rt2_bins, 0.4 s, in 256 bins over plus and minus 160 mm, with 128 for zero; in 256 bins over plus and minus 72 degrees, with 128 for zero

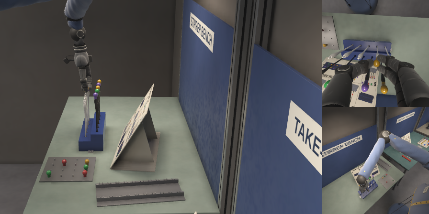R 670 120 248, 10 -8 -99, 30 95 -4, 8, tips 0 -16 176, 15 14 178, -15 15 178. Base. Camera 268 -1819 866, 36 87 -34, 93 -37 3

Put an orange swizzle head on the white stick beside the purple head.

0 130 125 128 128 128 128 246 128 127 129 128 128 128 128 129 129 128 128 128
